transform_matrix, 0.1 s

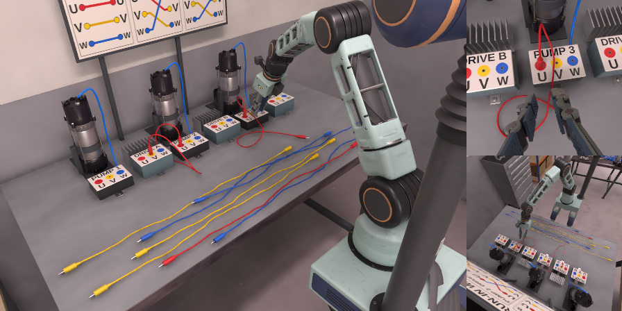R 666 -207 111, 47 -10 -88, 8 -99 15, 25. Base. Camera -204 596 715, 65 -51 -56, -63 -77 -4
matrix: 0.881 0.080 0.466 0.666 0.140 -0.985 -0.096 -0.207 0.452 0.150 -0.879 0.111; gripper: 0.025
base: 0.000 0.000 0.000

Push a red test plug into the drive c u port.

matrix: 0.939 0.193 0.286 0.655 0.241 -0.960 -0.140 -0.211 0.247 0.200 -0.948 0.119
